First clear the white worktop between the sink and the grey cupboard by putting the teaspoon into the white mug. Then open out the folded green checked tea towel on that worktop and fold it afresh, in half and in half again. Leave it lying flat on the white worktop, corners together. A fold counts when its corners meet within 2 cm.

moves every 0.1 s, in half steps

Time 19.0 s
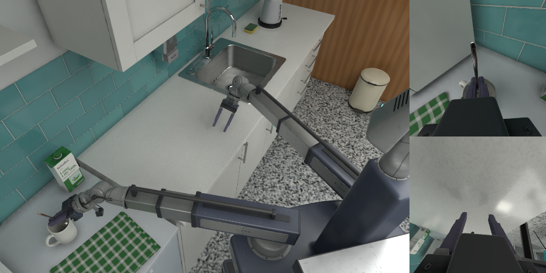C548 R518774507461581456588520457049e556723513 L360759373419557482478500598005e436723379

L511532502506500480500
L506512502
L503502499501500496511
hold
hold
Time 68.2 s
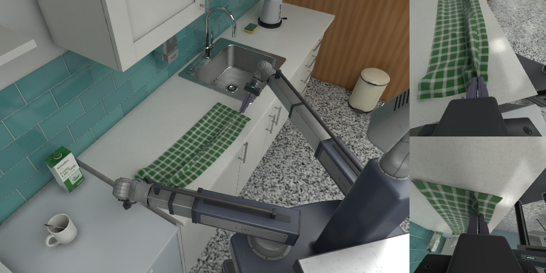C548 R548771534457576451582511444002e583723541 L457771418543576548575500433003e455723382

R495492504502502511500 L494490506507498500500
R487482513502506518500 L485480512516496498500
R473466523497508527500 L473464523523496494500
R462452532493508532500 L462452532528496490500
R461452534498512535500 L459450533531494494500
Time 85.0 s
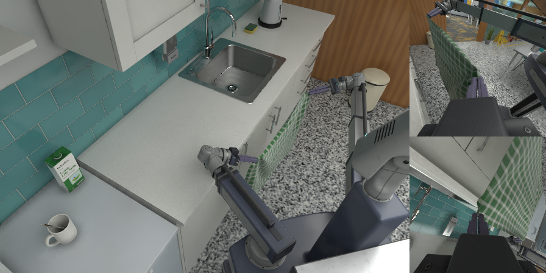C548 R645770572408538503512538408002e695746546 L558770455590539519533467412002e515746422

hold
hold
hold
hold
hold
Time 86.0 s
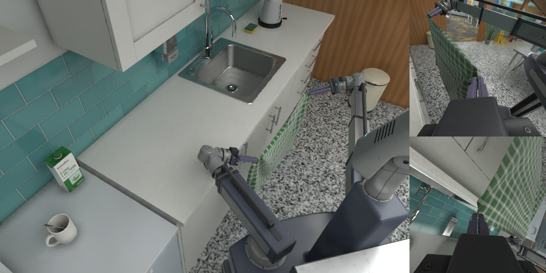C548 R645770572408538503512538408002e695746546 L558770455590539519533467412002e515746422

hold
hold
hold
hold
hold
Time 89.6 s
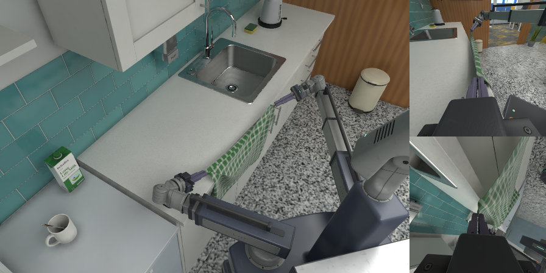C548 R592770547412540473544544422002e646746539 L498769435563538567574496433002e482746384

R398500437492486497500 L392500438519476525500
R399500435489486495500 L396500436517478525500
R397500439489486495500 L395500437513480523500
R393500455492488494500 L393500451508486520500
R390500477 L389500472504490515500
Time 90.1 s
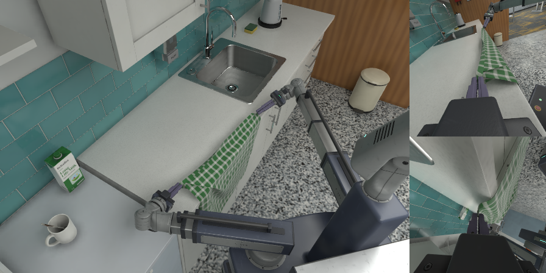C548 R566771532418540459555537425002e620746533 L472770421543538582583519448002e470746366

R391502512499496497500 L391502509506488516500
R395502543503500499500 L395502538507484522500
R400502563506504502500 L402502560508480527500
R405502571511510505500 L407502568508478532500
R407502571522514507500 L410502567507478533500
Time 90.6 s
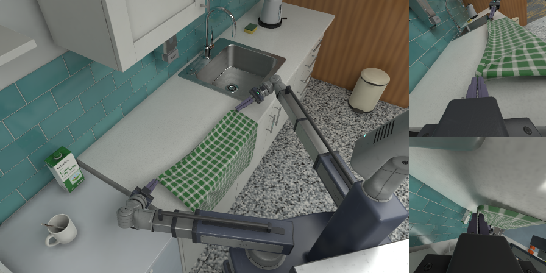C548 R540772542418542461555539426002e598746542 L446771429525540588583538460002e456746370

R411502568529520510500 L412502567503480531500
R416504564535524509500 L416502564503480528500
R421504565536524507500 L419502564500480529500
R425504563537524506500 L424504560497480529500
R429504561537524503500 L428504558496480531500
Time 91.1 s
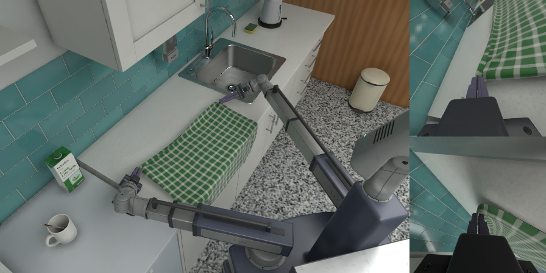C548 R519773558411544488539561431002e583746542 L425772445500542591577558473002e450746382

R433504554537524498500 L434504552494480530500
R441502549538524497500 L440502547493480529500
R446502546538524494500 L444502544492482526500
R448500542536522493500 L448500542492484523500
R447500544535522490500 L447502544491484525500
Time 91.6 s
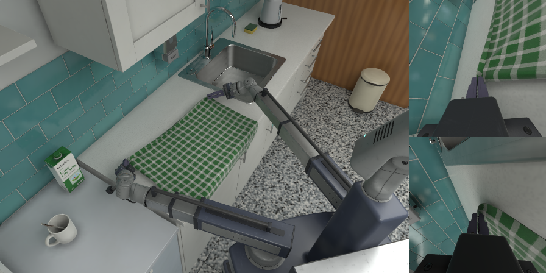C548 R505774569413546516530578445002e568746535 L411774456479544587566572480002e448746395

R444502544535522487500 L446502546489484524500
R445502547532524485500 L446502546491486518500
R445502547531524482500 L444504544492490512500
R447502547530522479500 L444504544492492509500
R448504545530522477500 L447504544493494507500
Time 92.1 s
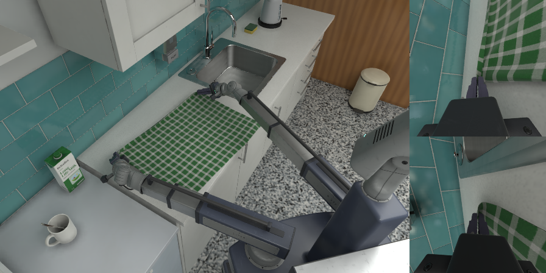C548 R491776581424547545532587463002e549746531 L397775467463547580557580480002e443746408

R450504546528522476500 L450504543492494509500
R452502543524522475500 L452502540492492509500
R463500533519518479500 L462500532492492509500
R476500522513512484500 L473498523494494508500
R489498512508506491500 L486496510
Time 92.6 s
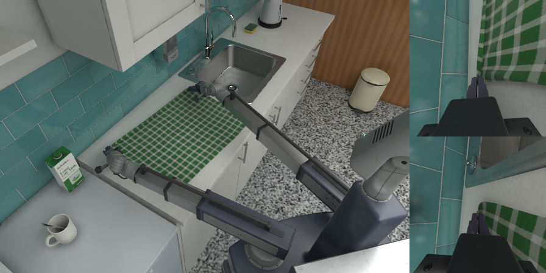C548 R479777591444550566545586474002e529746529 L385777478455549574552582477002e436746420

hold
hold
hold
R503496499
R503486499e500490500 L503486499e498490499
R503472499e500474500 L503470499e498474499
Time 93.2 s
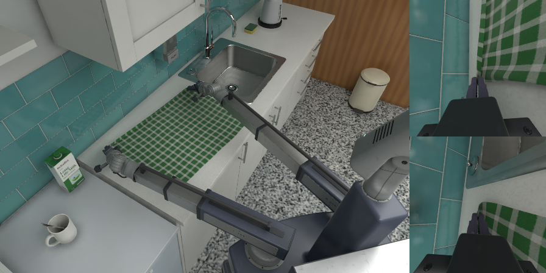C548 R478777592445549567546585475002e528745529 L384777478454549574552583477002e435745420

R503454499e501460498 L503452499e501460498
R503440499e501452498 L502440497e501452496
R503434499e502450497 L501434498e501450496
R503438499e501452498 L501438498e499452497
R503442499e500452500 L501442498e500452500
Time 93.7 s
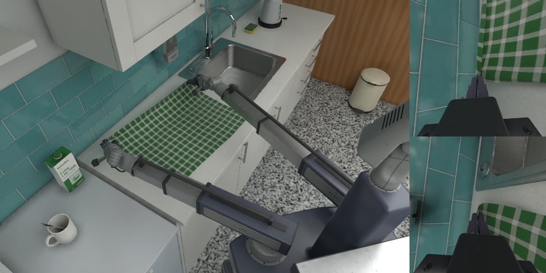C548 R478764591444548568545586476002e528734529 L384764478454548575551583478002e436734420

R503442499e500452500 L501442498e501452498
R503448499e499452502 L503446499e500452500
R503458499e498456503 L503458499e498456503
Re498474503 Le498474503
hold
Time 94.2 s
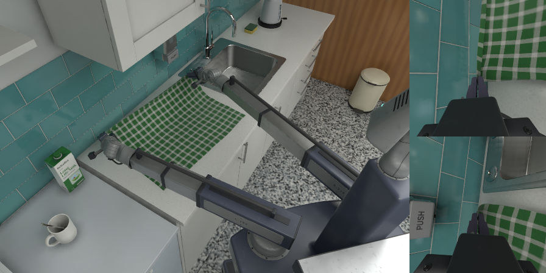C548 R478754591445549567546585475002e528723529 L384754478454549574552583477002e435723420

hold
hold
hold
R516494491496498507500 L514492490502502497500
R528492483490492515500 L527490482507506493500
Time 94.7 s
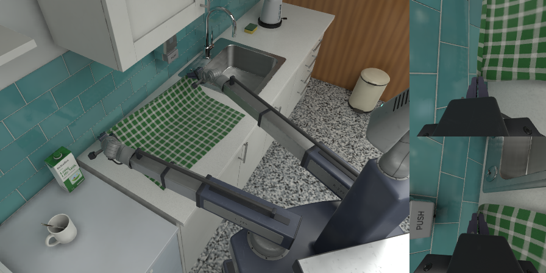C548 R479755591444549567545586474002e529723529 L385755478455549574552582477002e436723420

R543490471483488522500 L540488469512510486500
R550488464480484527500 L548488464513512484500
R554486459477482528500 L552486462513510484500
R555486460474482528500 L552486462511510488500
R557484458472482527500 L554484462512510486500
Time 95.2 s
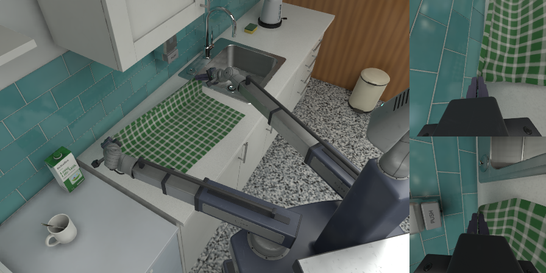C548 R490753583427547550531588463002e549723530 L396752470467546582560578481002e440723408

R557482458471482526500 L554482462513512484500
R559478458471482526500 L555478460516514479500
R559472458471482526500 L557474461518516476500
R559468458471484526500 L557470461519516472500
R561466459472484524500 L557466461520516470500
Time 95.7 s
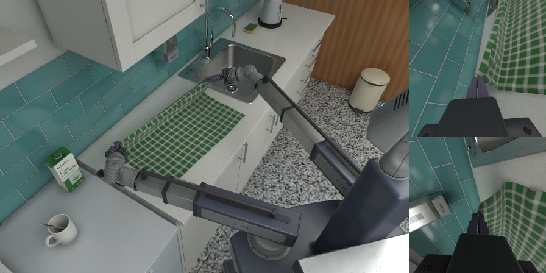C548 R504748572412539528519582446002e569723532 L409748460485539591571568483002e443723395

R561466459470484523500 L557466461519518472500
R558466459468482522500 L557464461517518471500
R557466461468482519500 L558466464516518469500
R560466461466482518500 L559466462514518468500
R562466462466484516500 L558466464513520470500
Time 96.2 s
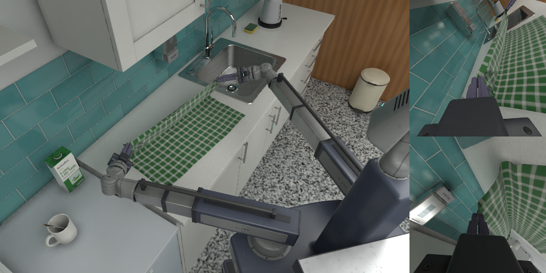C548 R518740563404527506514568428002e586723535 L423740451507527596584551480002e443723385

R563466463466484516500 L558466464512520472500
R566466462465482513500 L562466464511518473500
R569466462463482512500 L568466463511516473500
R577464460463484512500 L575462463509516472500
R585460456463488512500 L582460461510518471500
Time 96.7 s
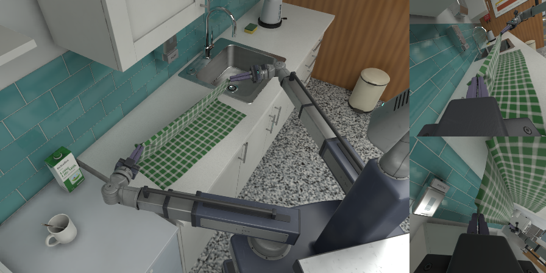C548 R534732553402514486519545413002e602723537 L439732442526514596590532471002e447723377

R593458454465490513500 L588458458510520471500
R598456450465492513500 L595456455508522469500
R604458456470496513500 L600456461508524469500
R609458467472498513500 L605458469507522471500
R611464485478498512500 L608462485506522477500
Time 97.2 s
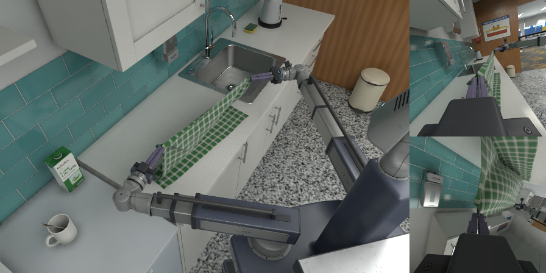C548 R559723542402499479520522405002e623723530 L462723433544499590589512457002e459723372

R614468502479498510500 L613466503506522480500
R613476522483500508500 L613474522504524483500
R610480537487502506500 L611480535500524486500
R609484546491506506500 L611484543497526486500
R608484548496510507500 L612484545497528486500
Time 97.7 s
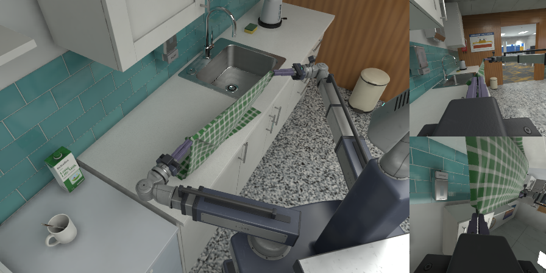C548 R583718546402491480519511402002e646723535 L487718437558491581581501442002e476723381

R606486546498512506500 L610486544494532487500
R604488545499512504500 L609488541491534484500
R603492544501510503500 L607492538488536485500
R599494539501510503500 L607494535489536488500
R600496538503512502500 L609498532488536492500
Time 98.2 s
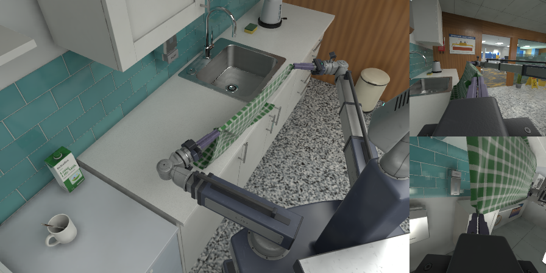C548 R611715558401487489509510401002e669723540 L516715448579487560559486420002e488723397

R600498538506514502500 L613500529490536493500
R602500539508516498500 L617500527491534496500
R602502539510518499500 L617502527492534497500
R600504538509516497500 L616506524492532502500
R595512534509514494500 L612514524489530505500
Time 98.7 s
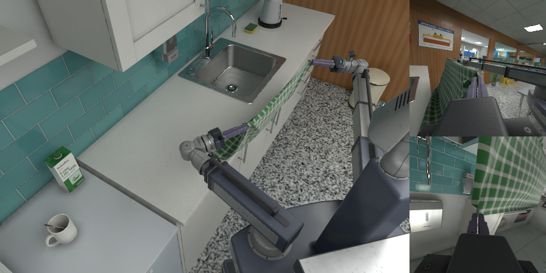C548 R636716568401488501497517402002e691723543 L545716455592488536533478408002e504723413

R584532529508508484500 L599534520487526513500
R568552521509504475500 L581554515483522522500
R543568512512502467500 L550570504480516530500
R518576502514500464500 L524578499478510533500
R504578498515498462500 L509580494477506535500
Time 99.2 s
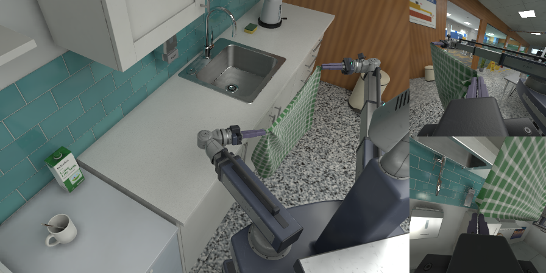C548 R651729572400509504498527404002e704723546 L562729457597508521522468408002e514723423

R501578496517498461500 L502580494478506533500
R497576493518496462500 L497576491478504533500
R491572492520494463500 L492574490478502533500
R485568490522492464500 L487570487476500532500
R481564489523490465500 L483566486475500531500
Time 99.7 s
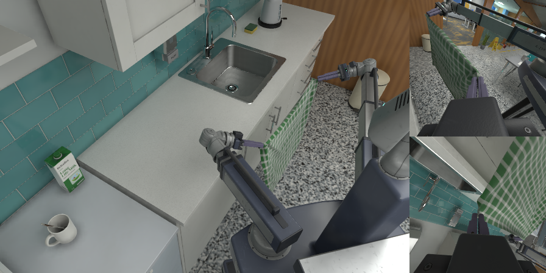C548 R650747571408538504512541409002e699723545 L561747455592538514530458414002e517723425

R477562487522488467500 L478562486476498529500
R477560487522486467500 L477560484476498529500
R476558486519484467500 L477558484477496531500
R477556487518484466500 L477558484476496532500
R477554487516484465500 L478556486476496532500
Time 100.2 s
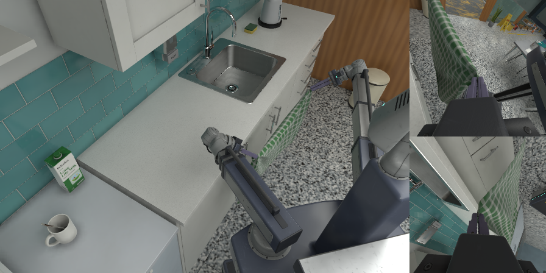C548 R644762568421562503535549420002e686723542 L556762452579561506544451425002e519723426

R477552487513482466500 L478554486478496533500
R479552488512480464500 L479552484480496534500
R481548489509480465500 L481548485481494536500
R485538490507484471500 L485538490484496531500
R488526492504488479500 L488526492490496522500
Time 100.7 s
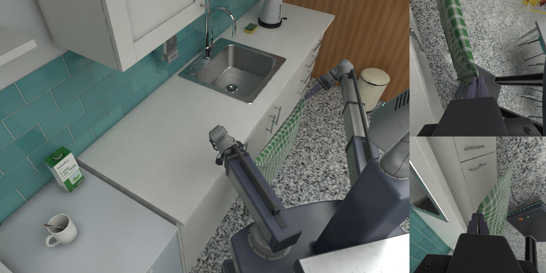C548 R639774566441581499560542432002e671723542 L552774449559581496560453435002e525723428

R493514496502494487500 L492512494494498513500
hold
L498500499
hold
hold
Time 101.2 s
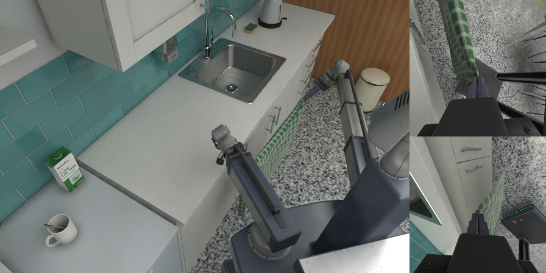C548 R638776565446584498564539434002e668723542 L551776448554584494563455437002e526723428

hold
hold
hold
hold
hold
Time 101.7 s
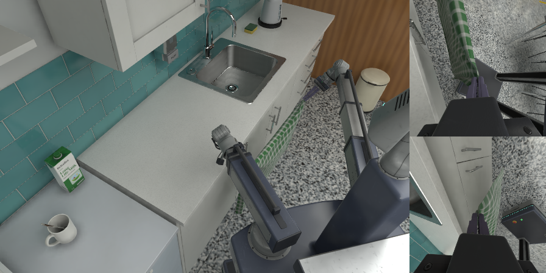C548 R638776565446584498564539434002e668723542 L551776448554584494563455437002e526723428

hold
hold
hold
hold
hold
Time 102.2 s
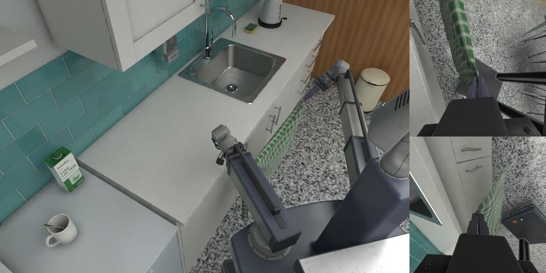C548 R638776565446584498564539434002e668723542 L551776448554584494563455437002e526723428

hold
hold
hold
hold
hold
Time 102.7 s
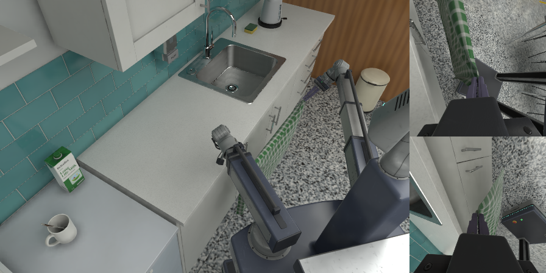C548 R638776565446584498564539434002e668723542 L551776448554584494563455437002e526723428

hold
hold
hold
hold
hold
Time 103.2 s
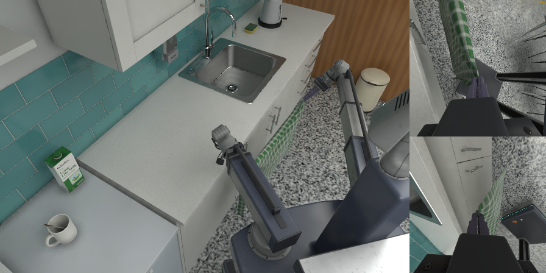C548 R638776565446584498564539434002e668723542 L551776448554584494563455437002e526723428

hold
hold
hold
hold
hold
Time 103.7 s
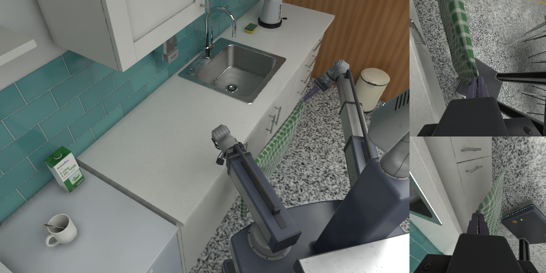C548 R638776565446584498564539434002e668723542 L551776448554584494563455437002e526723428

hold
hold
hold
hold
hold
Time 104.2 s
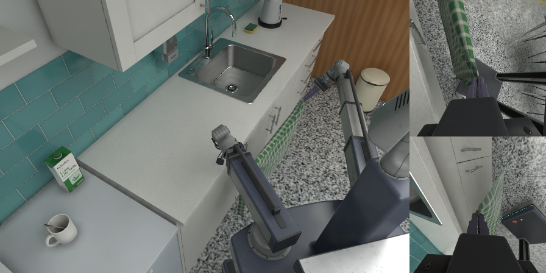C548 R638776565446584498564539434002e668723542 L551776448554584494563455437002e526723428

hold
hold
hold
hold
hold
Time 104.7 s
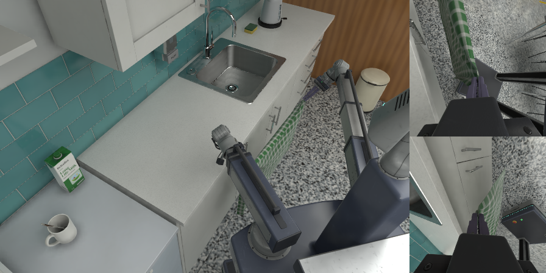C548 R638776565446584498564539434002e668723542 L551776448554584494563455437002e526723428

hold
hold
hold
hold
hold
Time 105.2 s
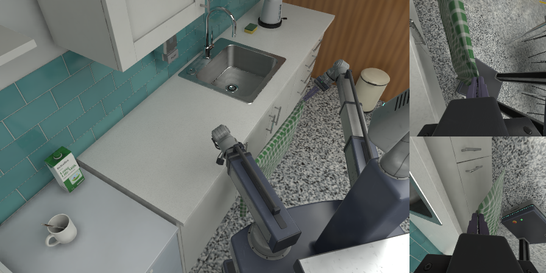C548 R638776565446584498564539434002e668723542 L551776448554584494563455437002e526723428

hold
R499498497
R493498493 L494498494494494501500
R487498487499498502500 L486498488487488501500
R481496478497498501500 L476498482480478501500
R477498473 L470498480476472503500
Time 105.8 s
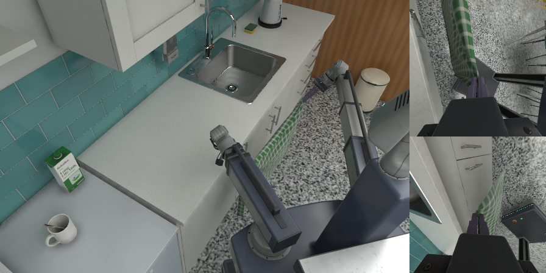C548 R636776563446584496564539434002e666723540 L548776446554584492568451445002e524723428

R476498472496498499500 L467498478475470505500
R476498472494498498500 L468498476475470505500
R474498473491498499500 L467498478478468504500
R471498471 L465498477478466504500
R468498472496498499500 L460498481483464503500
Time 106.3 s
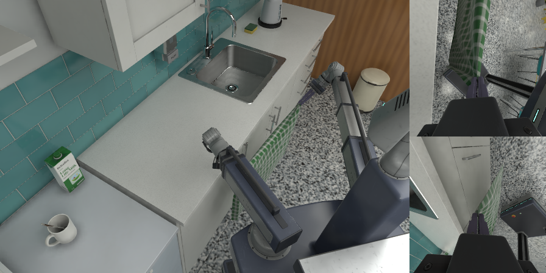C548 R630776556446584492566535433002e660723536 L540776441554584490581446476002e518723425

R467498473 L455498485486462503500
R463498480 L444500494493462503500
R458498487 L433500506499464502500
R453498502496502499500 L422498530503472499500
R447498518491504499500 L412498552504482501500
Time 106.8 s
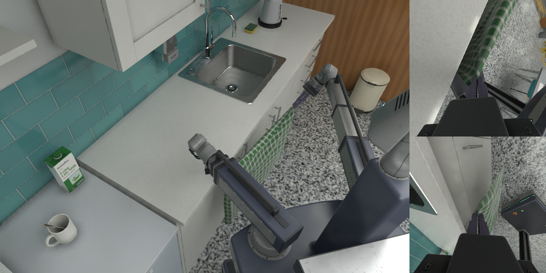C548 R620776552447584490566534433002e652723533 L526776441555584503584445504002e507723420

R448498535489504498500 L407500568506492502500
R450498539488504497500 L412500571508498503500
R461498534488504497500 L427498562511500502500
R472498524 L447498547511500502500
R487498513496502499500 L472498524508498503500
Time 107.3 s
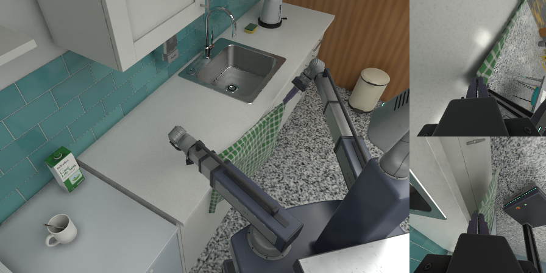C548 R609776560448584484564526428002e641723545 L506776457554584510584446503002e489723432

hold
hold
L501498498
R500498500
hold
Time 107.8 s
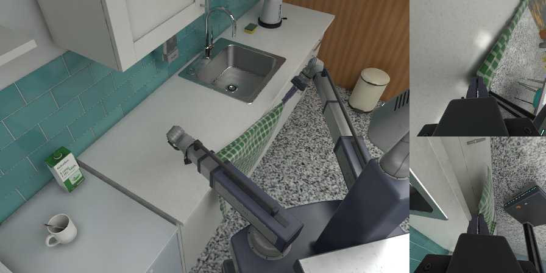C548 R609776561448584483564525427002e641723546 L505776458553584512584446503002e488723432

hold
hold
hold
hold
hold
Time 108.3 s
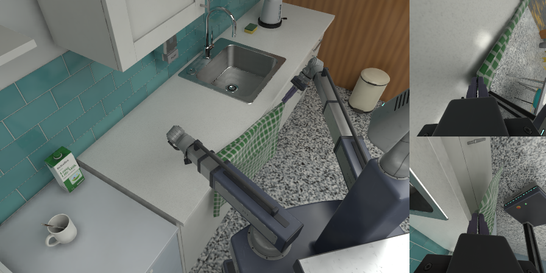C548 R609776561448584483564525427002e641723546 L505776458553584512584446503002e489723432

hold
hold
hold
hold
hold
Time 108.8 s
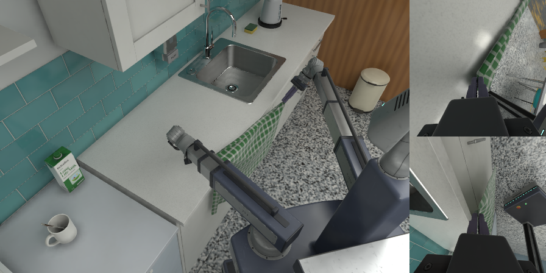C548 R609776561448584483564525427002e641723546 L505776458553584512584446503002e489723432

hold
hold
hold
hold
hold
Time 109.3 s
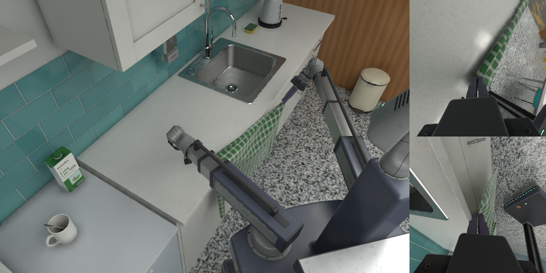C548 R609776561448584483564525427002e641723546 L505776458553584512584446503002e489723432

hold
hold
hold
hold
hold
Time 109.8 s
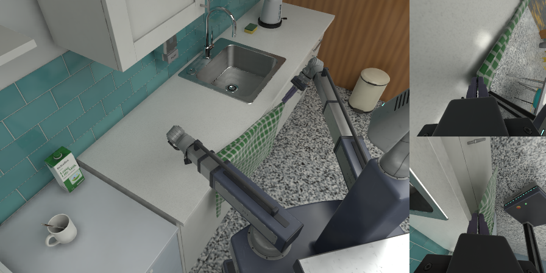C548 R609776561448584483564525427002e641723546 L505776458553584512584446503002e489723432

hold
hold
hold
hold
hold
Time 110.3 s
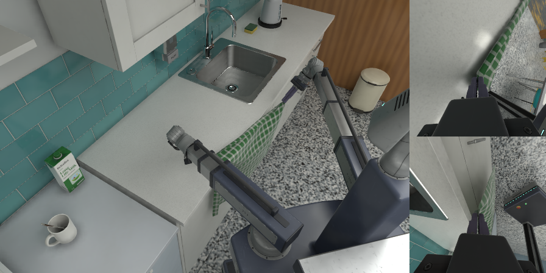C548 R609776561448584483564525427002e641723546 L505776458553584512584446503002e489723432

hold
hold
hold
hold
hold
